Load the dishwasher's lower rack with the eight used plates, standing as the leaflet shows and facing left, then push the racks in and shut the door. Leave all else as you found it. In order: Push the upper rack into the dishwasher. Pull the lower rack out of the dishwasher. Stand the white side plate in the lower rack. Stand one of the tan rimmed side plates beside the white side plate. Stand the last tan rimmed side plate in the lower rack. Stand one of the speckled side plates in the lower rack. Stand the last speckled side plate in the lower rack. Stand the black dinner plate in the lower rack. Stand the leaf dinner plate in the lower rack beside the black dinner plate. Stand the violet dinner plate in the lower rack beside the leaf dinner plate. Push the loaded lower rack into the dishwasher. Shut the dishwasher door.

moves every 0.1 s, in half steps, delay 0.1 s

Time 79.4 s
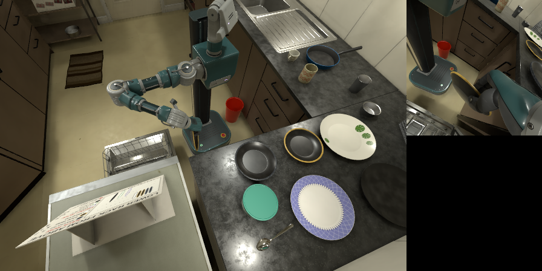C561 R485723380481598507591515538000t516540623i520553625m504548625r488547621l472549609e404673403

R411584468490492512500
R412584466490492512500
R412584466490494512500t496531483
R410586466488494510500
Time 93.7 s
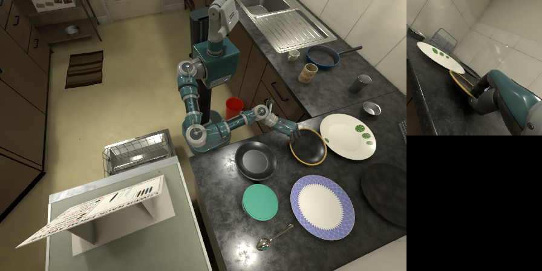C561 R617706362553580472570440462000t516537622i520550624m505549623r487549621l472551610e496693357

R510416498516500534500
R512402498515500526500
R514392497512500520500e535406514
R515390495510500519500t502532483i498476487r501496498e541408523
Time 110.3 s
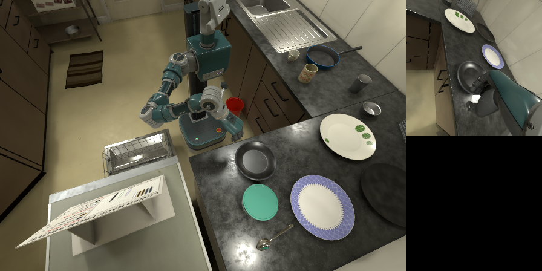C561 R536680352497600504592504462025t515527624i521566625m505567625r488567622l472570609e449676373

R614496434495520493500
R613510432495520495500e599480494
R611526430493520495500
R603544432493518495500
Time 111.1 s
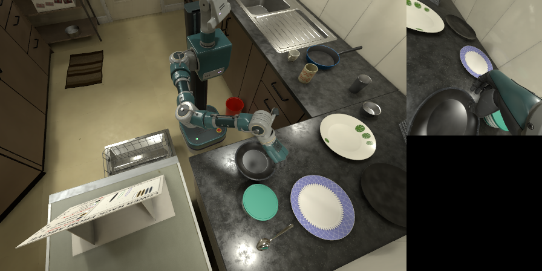C561 R579690326503600499579497439025t515527624i521567625m505567625r488567622l472570609e488673372

R509520492498502498500
hold
hold
hold
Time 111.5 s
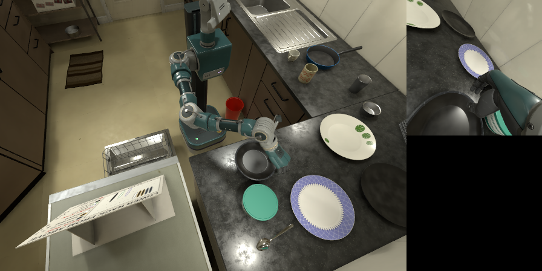C561 R582695323504600498578495438025t515527624i521567625m505567625r488567622l472570609e491675373

R510524490500502500500t500502500i500498500m499498500r500497500l500497500
R519546480t500504500i500496500m499496500r500495500l500495500
R518552486i500496500m500496500l500495500
R507540497t500504500i500495500m500496500r500495500l500494500
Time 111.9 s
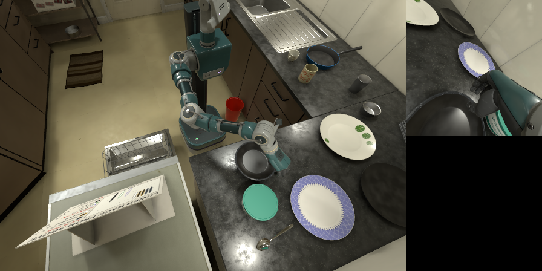C561 R584700320504600498578495437022t515528624i521565625m504565625r488565622l472568610e493677373

R500528502t500503500i500496500m500496500
R499522504t500503500
R501514504m500499500
R501510504t501513496i500493498m500497499
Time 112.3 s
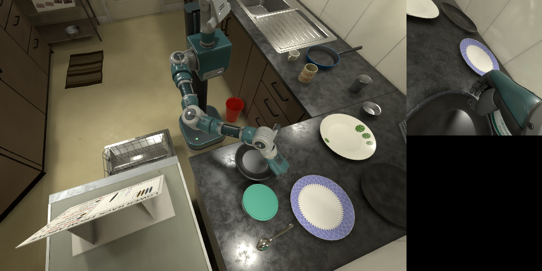C561 R584707320504600498578495437013t515532624i521560625m504561625r488560622l472562610e493681374

R499506504t500501500i500499500m501500500
R497502505t501508497i500495498m500497499
R495500507t500502500i500498500r500497500l500496500
R493500507t500496502i500503501m500500501r499500500l500500499
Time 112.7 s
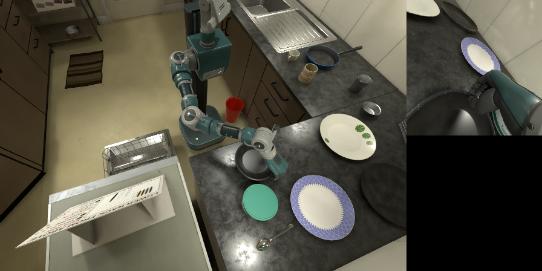C561 R584708320504600497577495437003t516539622i521556624m504559624r488560622l472562609e492682373

R494502509r500501500l500501500
R492506510t499494502i500505501m500502501r500502500
R490510512i500504501
R486512513
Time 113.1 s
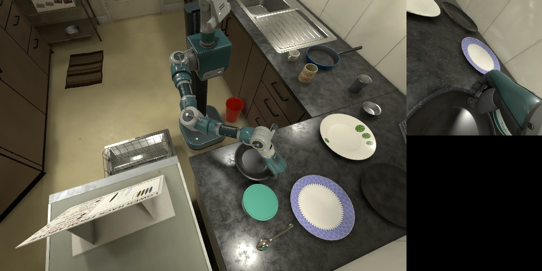C561 R583708321505600497577495437009t515535624i521559625m504560625r488560622l472562609e490683373

R486512515
R486514515
R487514517i499500500
R485512517
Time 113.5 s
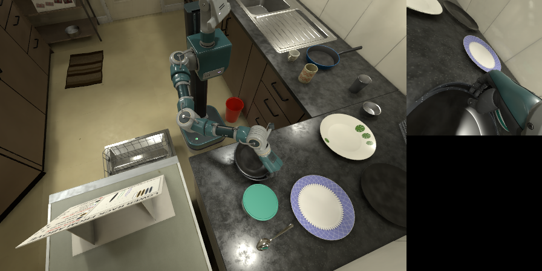C561 R580710323505600497577495437011t515534624i521561626m504560625r488560622l472562610e486685372

R483510517
R485504515
R490490510i501499499
R497476505m500499500
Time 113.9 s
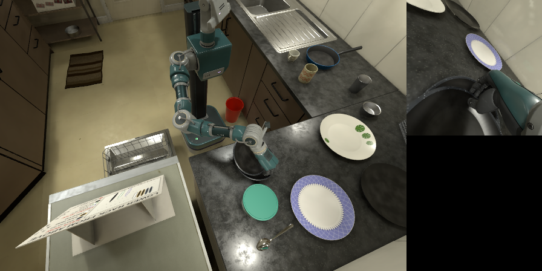C561 R576712326505600497577495437011t515534624i520561626m504560625r488560622l472562610e481687372

R502462502
R504458501i500499500
R502468502
hold
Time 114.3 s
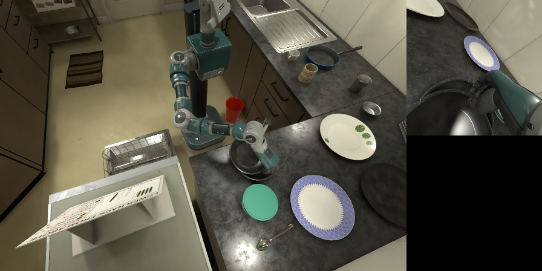C561 R576706326504600498578495437010t515534624i521560625m504559625r488560622l472562610e482684372

hold
hold
hold
R488478512490500490500t500497500i500503500m500503500r500502500l500502500
R472458526482500479500
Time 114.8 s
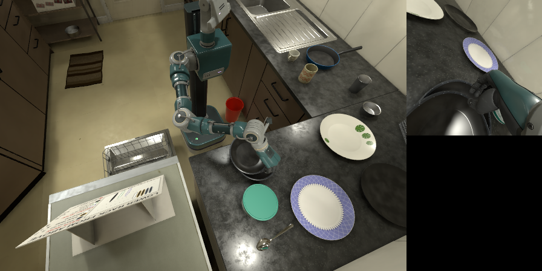C561 R576704326504600498578495437010t515534624i521559625m504559625r488560622l472562610e482683372

R451450544479500477500t500496500i500504500m500504500r500504500l500504500
R437456557485500483500r500502500
R430464562487500486500t500497500i500503500m500503500r500503500l500503500
R428468562490500488500r500502500
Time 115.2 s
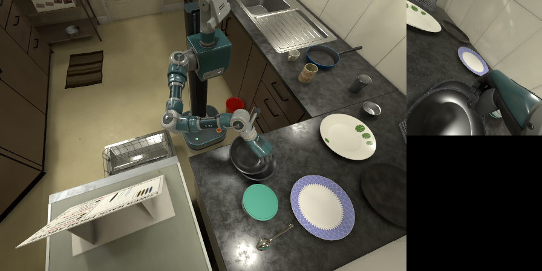C561 R567695333518597485575476439017t515530624i521563625m504563625r488564622l472566610e466687372

R429470564492500487500t500497500i500503500m500503500r500503500l500502500
R429470566492500487500l500502500
R427478569492498487500r500502500
R425490569490498490500
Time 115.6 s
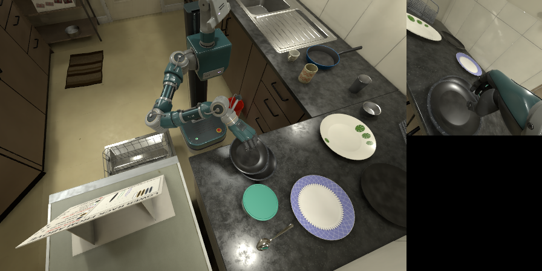C561 R550688348529593476572462441024t515527624i521566625m504566625r488567622l472568610e442690377

R425502567490500488500
R430510562492500489500
R457508541495498493500
R487504517
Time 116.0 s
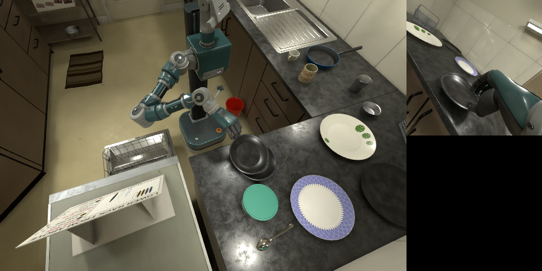C561 R536688359536588470568453444024t515527624i521567625m504567625r488567622l472569610e427692385

hold
hold
hold
hold
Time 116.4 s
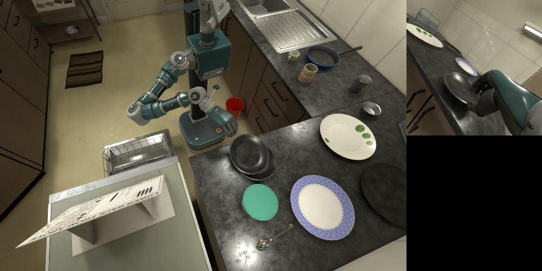C561 R535689361538587470568452445024t514527624i521567625m504567625r488567622l472569610e424692387

R500498502
R500498502
R500498502
R500498502
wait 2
R509536494499502494500e492530510
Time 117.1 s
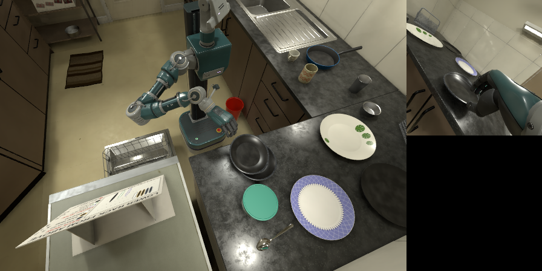C561 R534688361538588470568452445024t514527624i521567625m504567625r488567622l472569610e424692387

R516570487496502489500
R519572484496500489500
R519550484
R522538486
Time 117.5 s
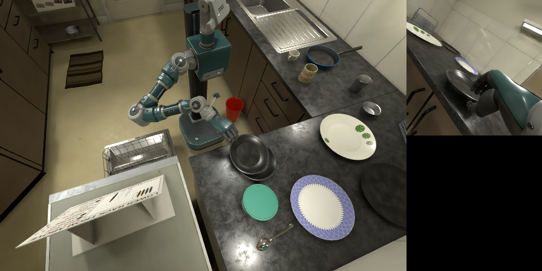C561 R537700358543584468565446446024t514527624i521567625m504567625r488568622l472569610e423699390

R526528485
R526518485
R525512483
R523508483
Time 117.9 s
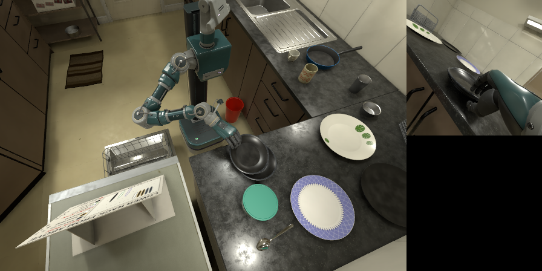C561 R542706354543584468565446446024t515527624i521567625m504567625r488568622l472569610e427704389

R524506485t501504500i500498500m500497500r500497500l500497500
R517502491t500506500i500496500m500495500r500495500l500494500
R509500496m500495500r500495500
R504498497t500500499i500496500m500495500r500495500l500494500
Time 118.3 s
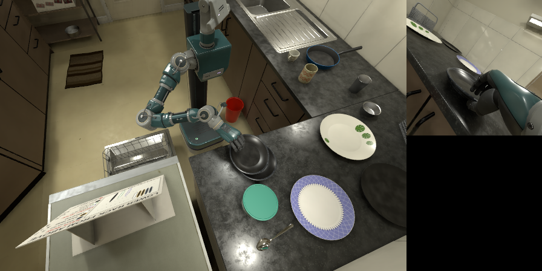C561 R546707351543584468565446446018t515531625i521564625m504563625r488564622l472565610e432706387

Rt500499500i500496500m500495500r500495500l500494500
R504496499i500496500m500495500r500495500l500494500
R504494499t500499500i500496500m500495500r500495500l500494500
R504492499i500496500m500495500r500495500l500494500
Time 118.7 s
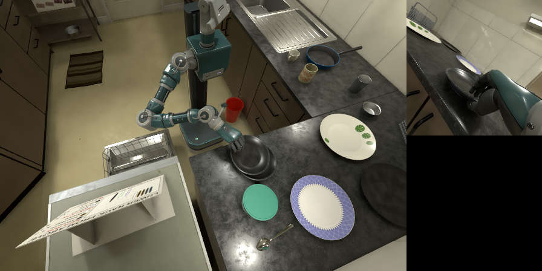C561 R547706350543584468565446446014t515529625i521559625m504557625r488558622l472558610e432706386

R502492502i500496500m500495500r500495500
R502492502i500495500m500495500r500495500
R502492502i500495500
R502492502i500495500
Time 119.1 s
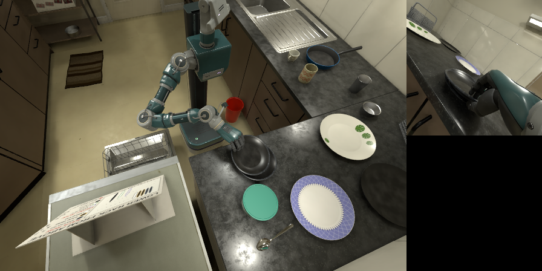C561 R547705349543584468565446446009t515529624i521555625m504551626r488552622l472553610e433706386

R502492502t501511497i500496498m500498498r500496500l500497500
R502486502t503526492i499490495m501494497
R504476499502500502500t505538483i499484491m501491495
R507460495508502511500t505536481i498483490m501490494r501493496
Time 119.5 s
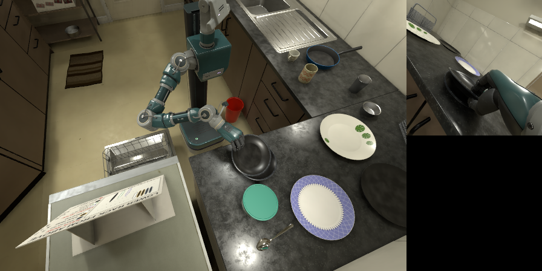C561 R548703349543584468565446446000t516536623i521550624m504549624r487550623l472550610e434705385

R512444488514502520500t505536481i499480490m501488494r502491495l500499499
R521426484517500523500i500479489
R527412481516500521500t504535481r502493497
R529402480511502516500r501496498e570422462
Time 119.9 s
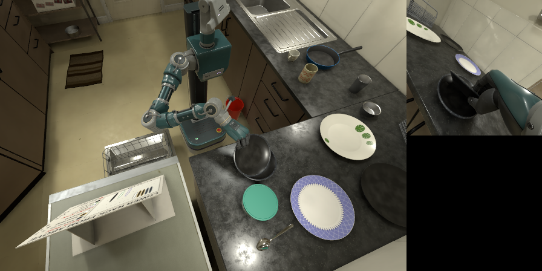C561 R550691346531592476571461441000t517537623i521551625m502547624r488547621l472549609e443696378

R529400480506502511500t503535481i498477487r500498499
R528402478508500513500
R530408478514500518500
R531418480519500523500t501533481m503489493
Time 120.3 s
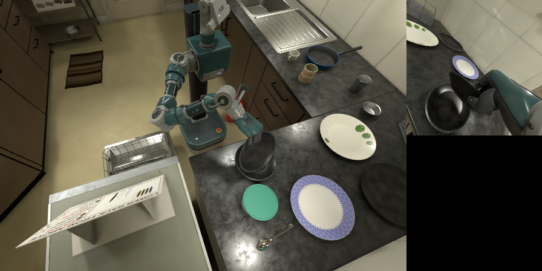C561 R556671341521596484574474438000t517539623i521552625m502547625r488547621l472549609e458680371

R528432485519500525500
R515458493511500516500
hold
R498498500
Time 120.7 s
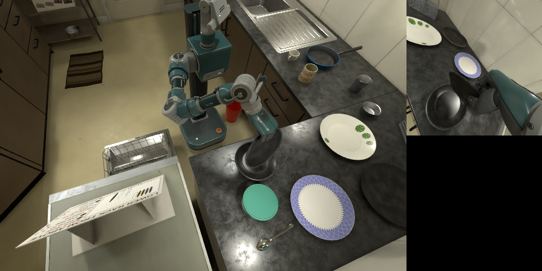C561 R560659339507600495577491436000t517539622i521552625m504547625r488547621l472549609e474664371

Rt500533483i498475486
R503498504
R498496509
R488492514500498500500
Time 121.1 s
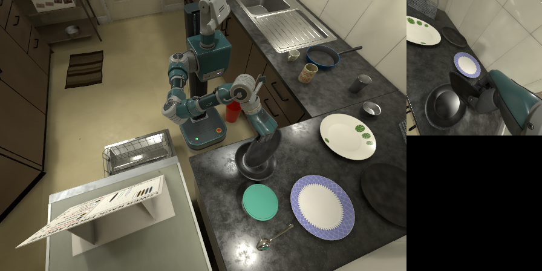C561 R560659339508600494576491436000t517539623i520552625m504547625r488547621l472549609e474664371

R475486521500492500500
R465482529502488500500
R453476541502486500500
R439474552502482500500
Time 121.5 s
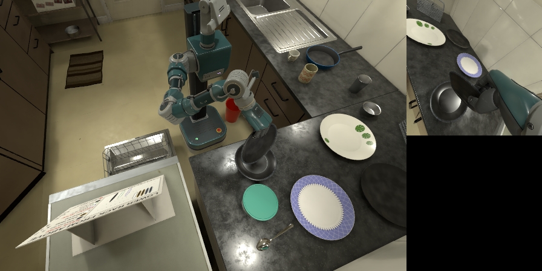C561 R554657343508600496580491441000t517539623i520552625m504547625r488547621l472549609e470664371

R422478563504476499500t499532482i498474485e434508504
R409488570508472499500
R400500572508472499500
R399514570508472500500
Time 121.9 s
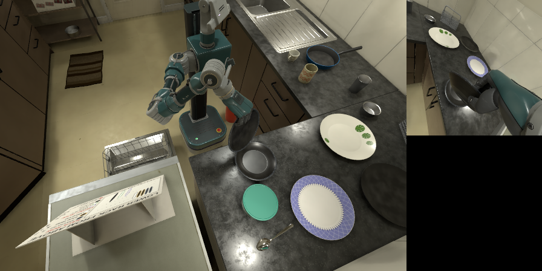C561 R536653356510600500589491455000t517539623i521552625m504547625r488547621l472549609e457666372

R409524560509474502500
R425530547509476502500
R443530533509482502500t498532482m502488492r500498499
R460528524507486503500
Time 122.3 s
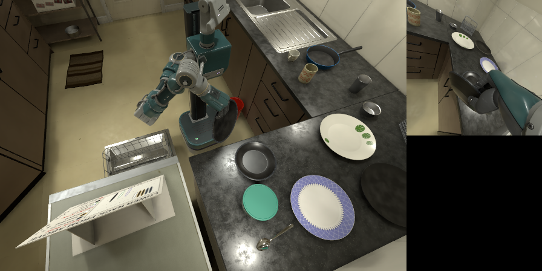C561 R518658368509599507596494471000t517539623i521552625m504547625r488547621l472549609e441674376

R475520517504490501500
R484512511502494502500
R491504508
hold
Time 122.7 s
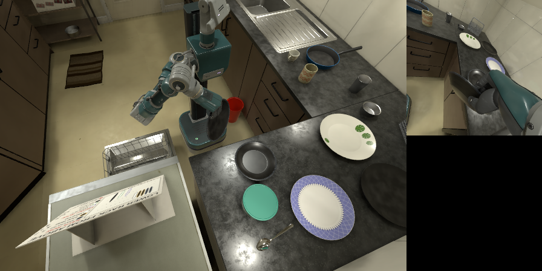C561 R512662370507599510597495477000t517538623i521551625m503547625r487547621l472549609e435678379

hold
Rt498532483m502487491r501498500
hold
hold
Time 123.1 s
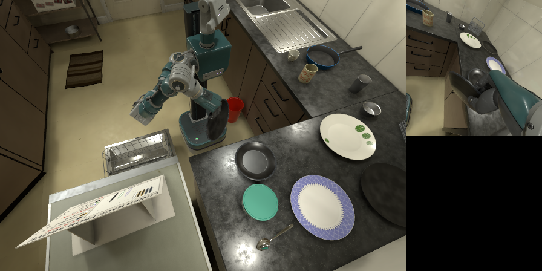C561 R512662370507599510597496477000t517538623i521551625m504547625r487547622l472549609e435678379

R502498502
hold
R503500504
hold
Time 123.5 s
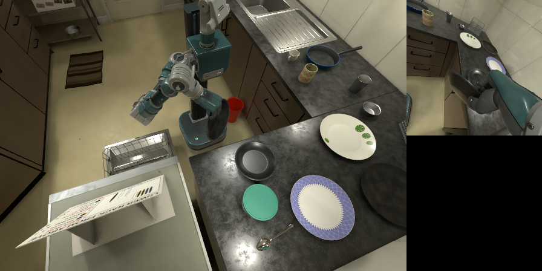C561 R512662370507599510597496477000t517538623i521551625m505547625r488547622l472549609e435678379

Rt497532483m500488492
hold
B497499495
B487497482
B477494469
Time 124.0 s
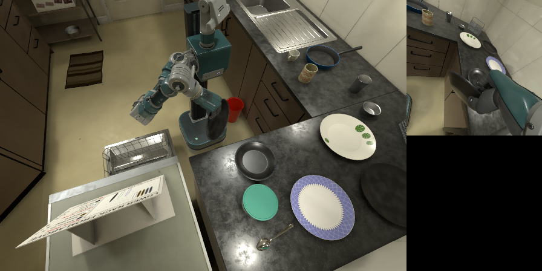C561 R511663371507599510597496476000t517538623i521551625m505547625r488547622l472549609e434678379

R496494509 B474493465
B482495477
hold
Rt496532483i497474484m500487491r500497499l501499500
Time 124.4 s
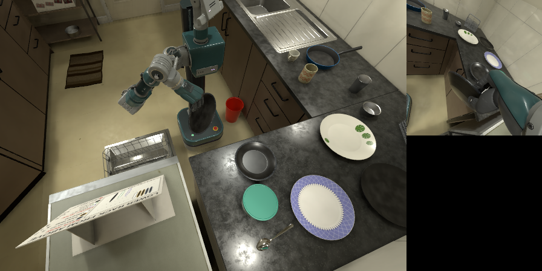C561 R495662379508599509595495468000t517538623i521551625m505547625r488547622l472549609e419678393

hold
hold
hold
hold
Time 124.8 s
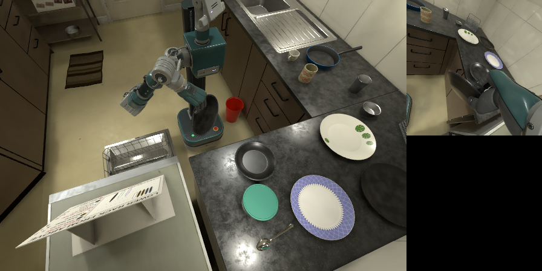C561 R497663377507599509595496469000t516538623i521551625m505547625r487547622l472549609e421678392

hold
hold
R497502505500498500500
R488508510500496500500
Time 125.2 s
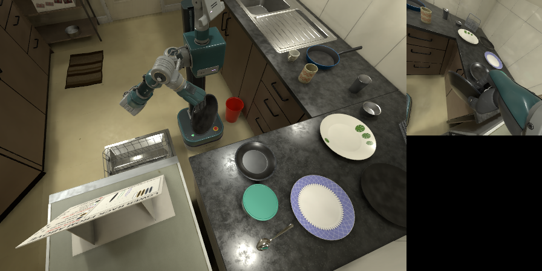C561 R497663377507599509595496469000t516538623i521551625m505547625r487547622l472549609e420678392

R476518515502494502500
R467528518503490504500
R457542522503486504500t495532483r501497498l501499500
R447554522505482505500
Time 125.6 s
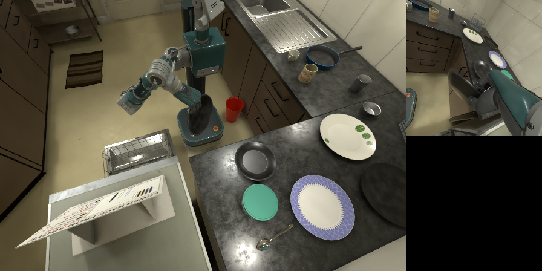C561 R491668380505599511597498474000t516538623i521551625m505547625r487547622l472549609e416681395

R437568520505480507500
R430582517504478509500
R425592512502476512500
R422598507501476514500
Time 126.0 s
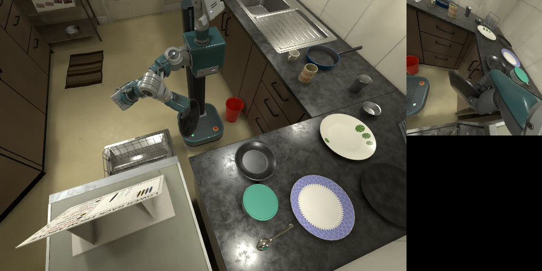C561 R476684384498599514599503489000t516538623i521551625m505547624r487547622l473549609e403687407

R424604496499476514500
R429608489497476515500
R438608485495476515500
R442608484493478516500
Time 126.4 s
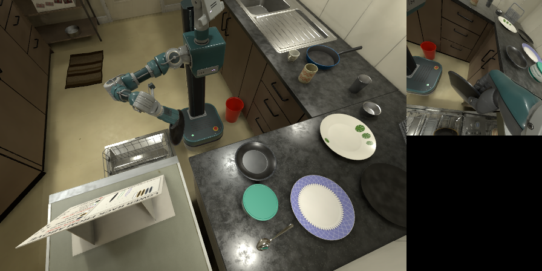C561 R460706382486598512599514506000t516538623i521551625m505547624r487547622l473549609e391687422

R445610478493478516500t495532483l500499499
R444612474493480516500
R449614469490480514500
R451612468490480512500
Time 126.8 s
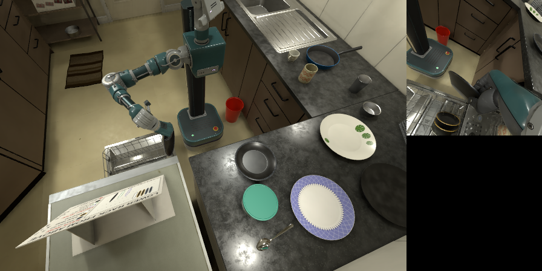C561 R448730376474596504595525521000t516537623i521550624m505547624r487547622l473548609e387685428

R455612468490480512500e506522497
R459614465490482512500
R462614462490484510500
R466616462489484508500
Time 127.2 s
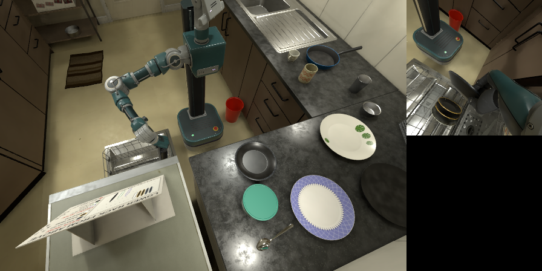C561 R438755368466594494589534531000t516537623i521550624m505547624r487547622l472548609e389690427

R469612467489484508500
R474608472491486508500
R480596479493490505500
R483584485494492503500
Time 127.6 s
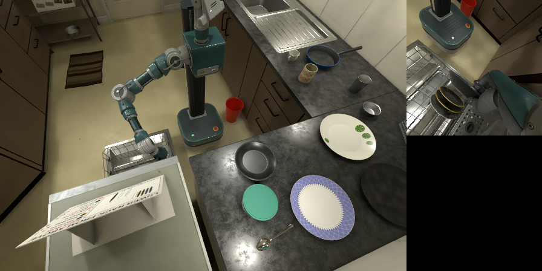C561 R431779361462591484583541538000t515537623i521550624m505547624r487547622l473548609e393702425

R488568488496494503500
R492554489
R497534493498498502500
R497520496
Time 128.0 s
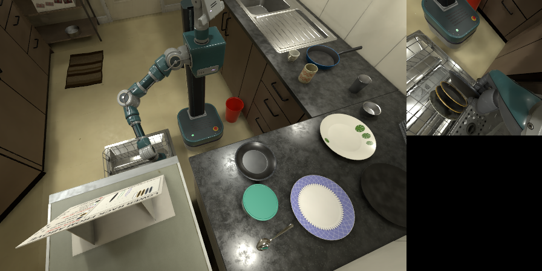C561 R428793358461591482581542541000t515537623i521550624m505547624r487547622l473548609e398710423

Ri497475485l499500500
hold
hold
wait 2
R492508501498496500500
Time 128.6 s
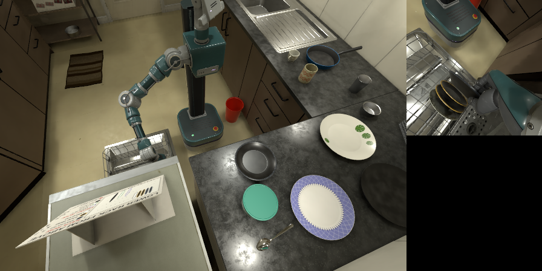C561 R428795357461590481580543541000t515537623i521550624m505547624r487547622l472548609e399712423

R484518501498490500500
R480524502500490500500l501499500
R484526503500492500500
R489532504500494500500
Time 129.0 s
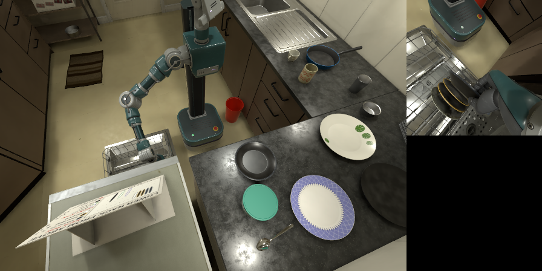C561 R424799357462590479578543545000t515537623i521550624m505547624r487547622l472548609e400713423

R494538503
R500542502498498500500
R500544502
R500546500
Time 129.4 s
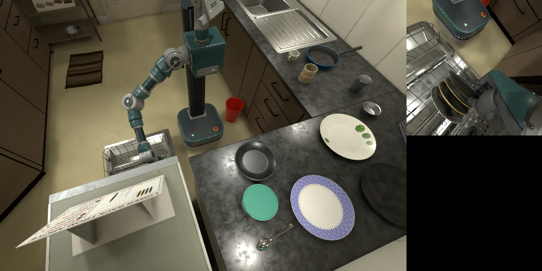C561 R423808357463590477577543547000t515537623i521550624m505547624r487547622l472548609e402717423

R502546500500500500500
R508546500
R513546502e528524489
R513548504e528526489
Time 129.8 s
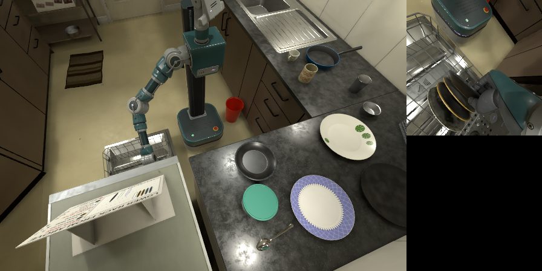C561 R424818357463590478577543547000t515537623i521550624m505547624r487547622l472548609e408723422

R513548506e533528490
R514546508e533528494
R511540506e533524492
R507534503e529520492
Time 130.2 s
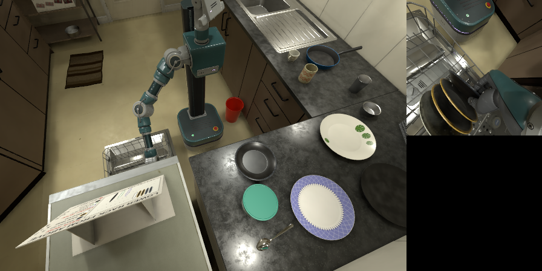C561 R426829358463590478577543547000t515537623i521550624m505547624r487547622l472548609e414728420

R498526500
R483518497
R475514495t498525489i498481489m500491494r501498499
R483512497t498510497i499494497m500497499r501500500
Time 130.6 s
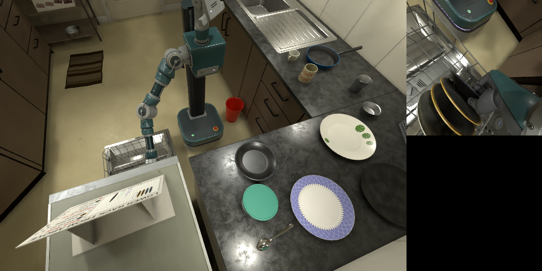C561 R424833357463590477577544546000t515536623i521549624m505546624r487546621l473548609e419731418

R496508503t500501500i500502501m500502501r500502501l500501500
R505502507t500501499i500503501m499503501r499503501l500502500
R509500506t500501499i501504501m500504501r499504500l499503500
R509498506t500500499i500503500m500504500r499504500l499504500
